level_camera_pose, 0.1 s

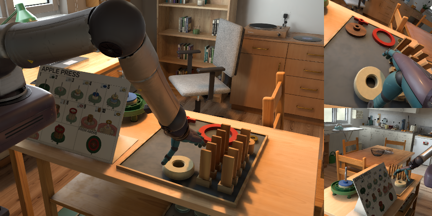R 62 576 905, -14 98 15, 64 -3 77, 96, tips 15 -34 109, 21 127 109, 4 127 111, -13 126 109, -29 119 91. Base. Camera 651, 0 41 91, 100 -1 0
R515644476486598515564497577096t500500500i500500500m500500500r500500500l500500500 B500500500

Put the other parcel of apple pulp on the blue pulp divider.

R515649476t500512509i500488509m500488509r500491506l501494506
